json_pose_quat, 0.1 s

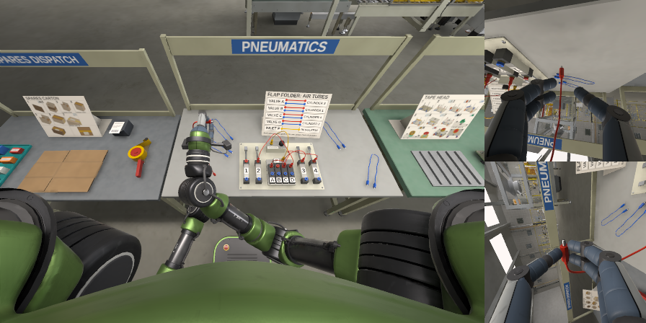R 470 117 544, 95 1 -31, -31 0 -95, 7, tips 0 -13 144, 12 12 146, -12 12 146. L 425 196 145, 73 -18 -66, 24 97 -1, 26, tips 0 22 145, 12 -21 146, -12 -22 147. Base. Head 0 60. Camera 97 2 937, 50 0 -87, 0 -100 0
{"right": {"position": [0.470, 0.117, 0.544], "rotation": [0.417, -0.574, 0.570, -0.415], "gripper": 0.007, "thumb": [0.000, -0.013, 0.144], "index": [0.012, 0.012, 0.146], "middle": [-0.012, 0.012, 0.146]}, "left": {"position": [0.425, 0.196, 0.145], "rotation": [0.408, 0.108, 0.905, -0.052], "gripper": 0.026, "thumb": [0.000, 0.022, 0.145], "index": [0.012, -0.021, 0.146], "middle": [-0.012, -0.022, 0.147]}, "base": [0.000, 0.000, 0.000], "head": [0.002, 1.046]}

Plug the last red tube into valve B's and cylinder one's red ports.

{"right": {"position": [0.470, 0.117, 0.543], "gripper": 0.000, "thumb": [0.000, 0.002, 0.138], "index": [0.012, -0.001, 0.140], "middle": [-0.012, -0.001, 0.140]}, "left": {"position": [0.426, 0.192, 0.137], "rotation": [0.403, 0.111, 0.907, -0.054], "gripper": 0.027, "thumb": [0.000, 0.022, 0.146], "index": [0.012, -0.022, 0.147]}}
